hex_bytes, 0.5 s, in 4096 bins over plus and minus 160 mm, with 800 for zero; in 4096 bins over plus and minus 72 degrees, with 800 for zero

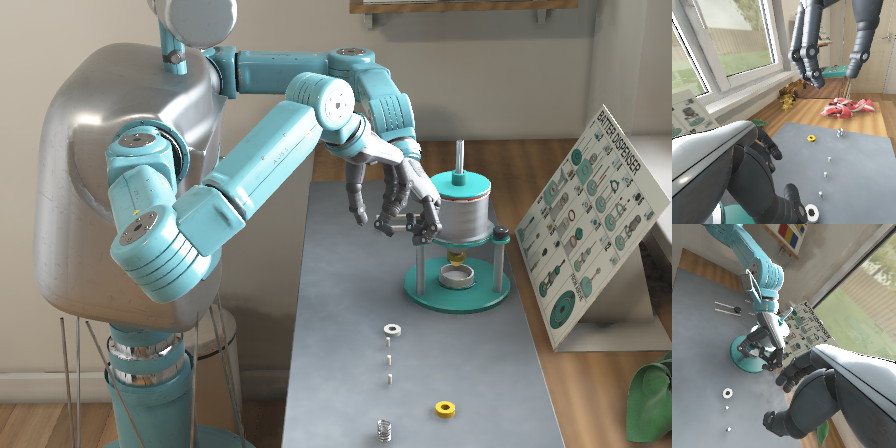R 41 592 1228, 0 100 0, 79 0 62, 37, tips 15 21 124, 23 73 126, 7 73 125. L 84 700 1329, -31 86 -39, -75 4 67, 25, tips 16 -19 106, 16 -74 107, 6 -44 74. Base. Camera 865, -1 45 89, 100 3 0

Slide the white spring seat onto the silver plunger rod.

8008008008008008009C48008008008008008008008008006B880DCA77A361E869BE1800800800800800800800800800800800800
